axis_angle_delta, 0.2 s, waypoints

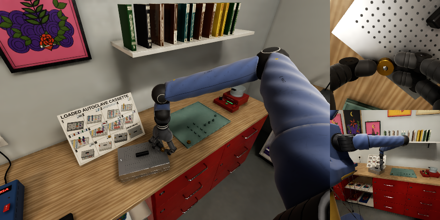R 648 -264 67, 0 0 -100, 86 52 0, 22, tips 0 -23 158, 15 22 160, -15 22 160. Base. Camera 137 -43 752, 74 -34 -59, -42 -91 0

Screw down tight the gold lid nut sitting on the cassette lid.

position: 0.0 -0.1 0.1; rotation: -0.34 -0.94 0.01 0.4; gripper: 1.5; thumb: 0.0 0.3 0.0; index: 0.0 -0.5 0.0; middle: 0.0 -0.5 0.0
base: 0.0 0.0 0.0
